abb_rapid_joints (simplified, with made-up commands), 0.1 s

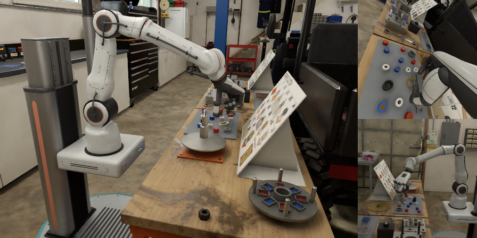R joints -6 4 110 27 57 -94, 569 180 46, 3 2 -100, 49 87 4, 25, tips 23 34 154, 24 99 156, 9 62 105, -14 57 94, -30 55 85. Torso joints 317. Base. Camera 647 -954 419, -23 91 -33, 97 25 1
MoveAbsJ [-5.8,4.0,109.7,27.0,57.3,-94.0], v10, fine, tool0;
g_MoveTo 25.1;
Set_thumb [23.0,34.1,154.4];
Set_index [23.6,99.3,156.0];
Set_middle [8.9,61.7,105.2];
Set_ring [-14.4,56.9,94.0];
Set_little [-30.4,55.4,84.8];
Set_torso [317.2];
Set_base [0.0,0.0,0.0];

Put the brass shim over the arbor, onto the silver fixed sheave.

MoveAbsJ [-7.3,0.7,114.0,28.4,48.2,-83.4], v200, fine, tool0;
g_MoveTo 25.3;
Set_thumb [23.0,34.3,154.5];
Set_index [23.6,99.8,156.1];
Set_middle [8.9,61.7,105.6];
Set_ring [-14.5,56.9,94.2];
Set_little [-30.1,55.4,85.0];
Set_base [0.1,0.1,0.0];
